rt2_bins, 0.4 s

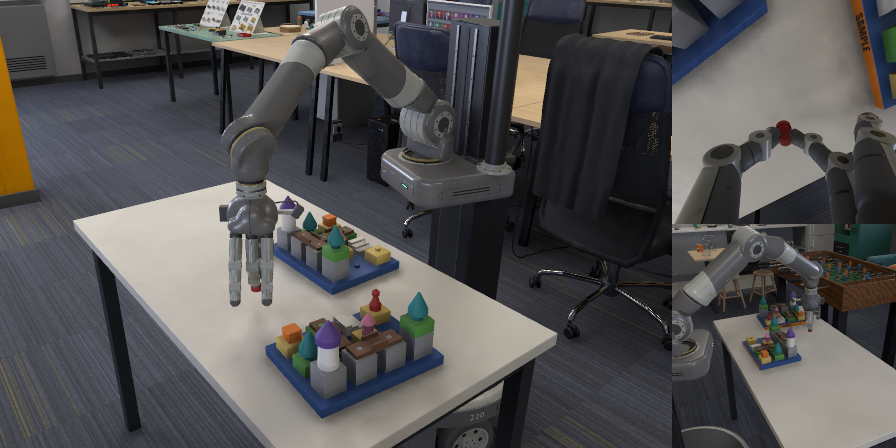R 629 332 73, 3 5 -100, 31 95 6, 8, tips 0 -16 176, 30 103 173, 0 15 178, -30 102 173. Base. Camera 854 1399 684, -32 -85 -42, -94 35 0

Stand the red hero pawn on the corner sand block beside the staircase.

0 109 125 173 128 128 128 255 128 128 128 128 128 128 128 128 128 128 124 130 128 128 128
